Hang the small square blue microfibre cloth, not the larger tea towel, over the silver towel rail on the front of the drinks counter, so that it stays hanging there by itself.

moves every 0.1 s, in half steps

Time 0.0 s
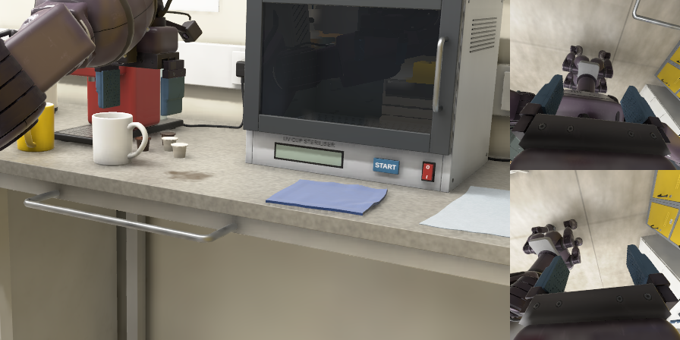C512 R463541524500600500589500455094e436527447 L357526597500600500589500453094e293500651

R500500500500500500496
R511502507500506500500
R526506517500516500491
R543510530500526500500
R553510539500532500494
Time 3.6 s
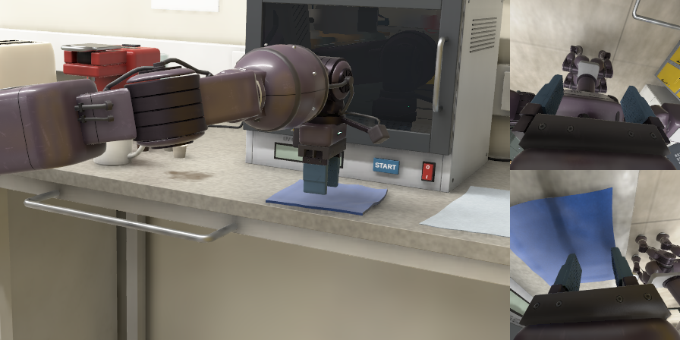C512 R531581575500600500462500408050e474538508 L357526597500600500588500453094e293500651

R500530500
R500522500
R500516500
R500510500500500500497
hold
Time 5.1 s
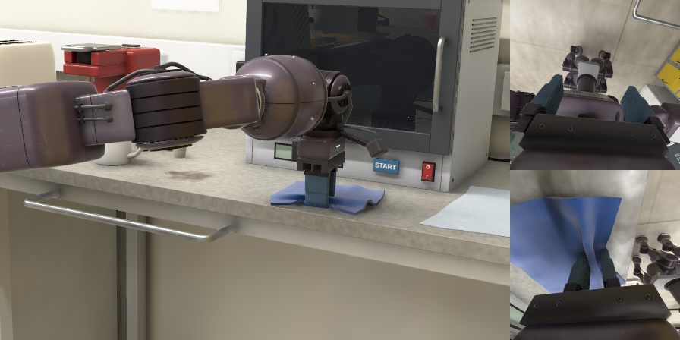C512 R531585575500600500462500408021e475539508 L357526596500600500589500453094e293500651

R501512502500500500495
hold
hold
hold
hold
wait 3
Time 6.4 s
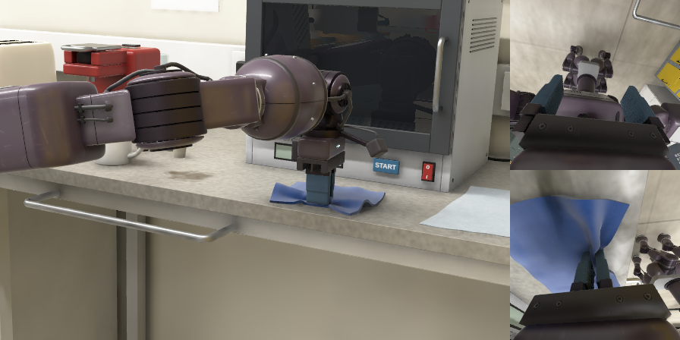C512 R531585575500600500462500408008e475539508 L357526596500600500588500453094e293500651

hold
hold
R500488500
R500464500
R501436502
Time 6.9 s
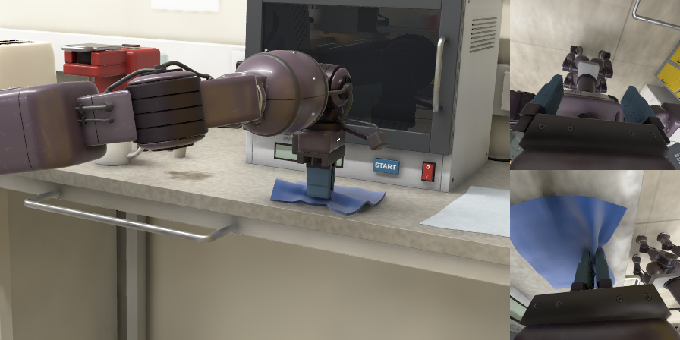C512 R531581575500600500462500408008e475538508 L358526597500600500589500453094e293500651

R498416501
R494404501
R488402503
R470406508498502501500
R453416511498504501500
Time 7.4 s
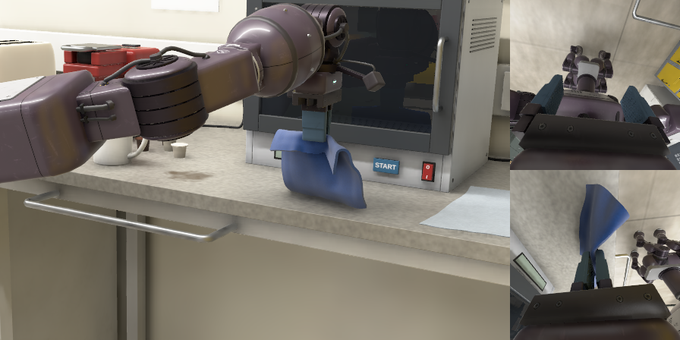C512 R526557576500600500461500408008e474535510 L357526597500600500589500453094e293500651

R446432511500504500500
R452450510500504500500
R471472506
hold
R498502501
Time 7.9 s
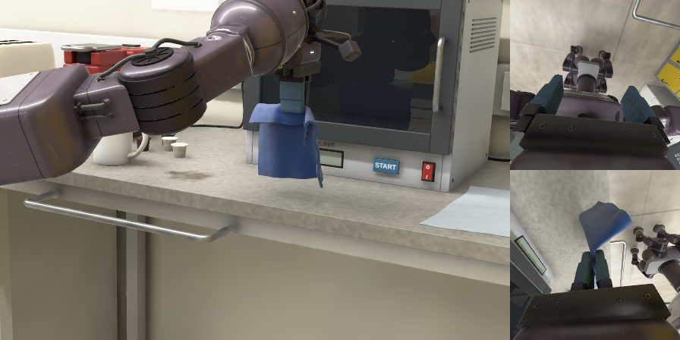C512 R518548577500600500459500409008e473532509 L357526597500600500589500453094e293500651

hold
hold
hold
hold
hold
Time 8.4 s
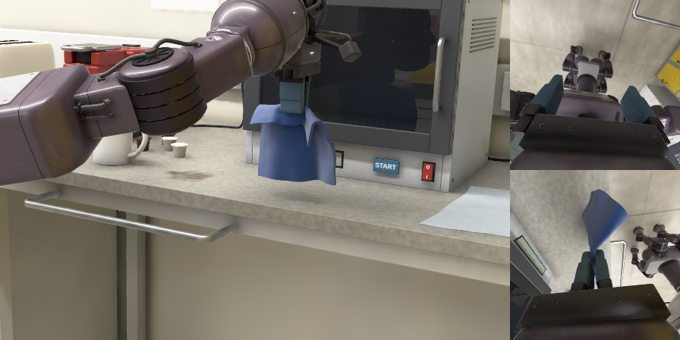C512 R518548577500600500459500409008e473532509 L357526596500600500589500453094e293500651

R475500505
R448500510500502500500
R420500514
R406502518501504502500
R397502521
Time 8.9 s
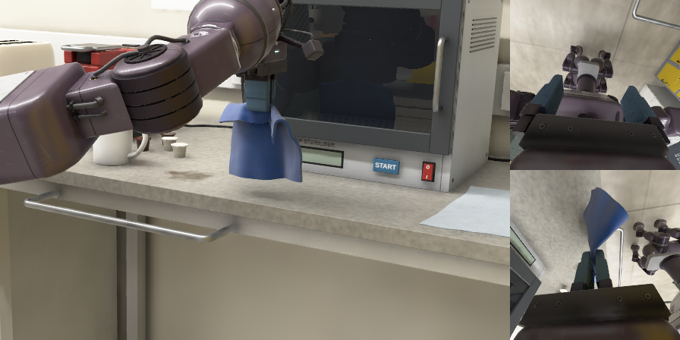C512 R502548580500600500457500409008e472531503 L357526596500600500589500453094e293500651

R390502523499504503500
R386502523
R386506523498504501500
R388512522501504502500e497494502
R389522521501504502500e499494505
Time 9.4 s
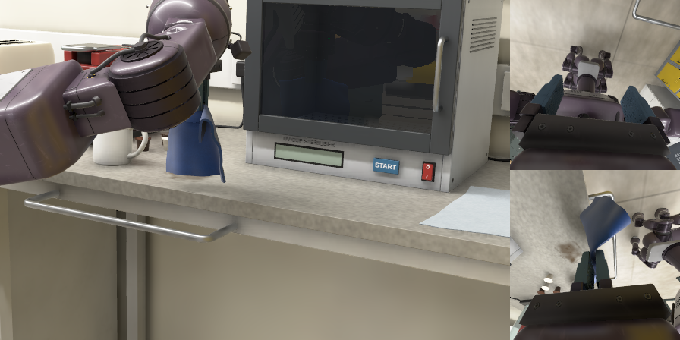C512 R474550585500600500455500411008e472530502 L357526597500600500589500453094e293500651

R402542518
R421566516
R455586510499502503500
R481594504
R496590498
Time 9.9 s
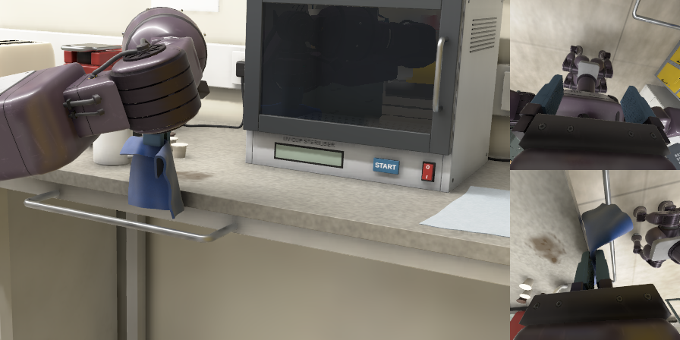C512 R460568588500600500454500411008e472531502 L357526597500600500589500453094e293500651

R496582493
R491570480
R480558463
R473542446
R467532440
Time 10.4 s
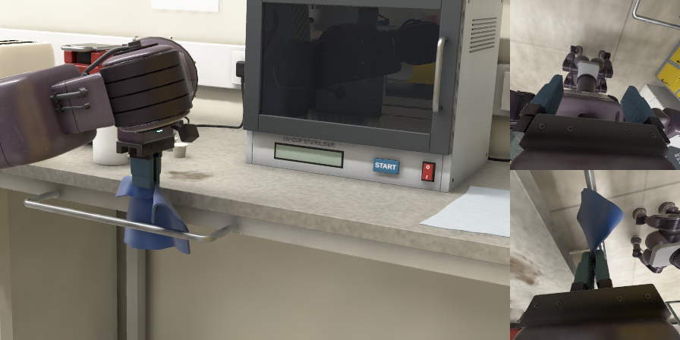C512 R456583579500600500453500411008e470530495 L357526596500600500589500453094e293500651

R469538444
R475548454
R484556470
R494556485
R497548495
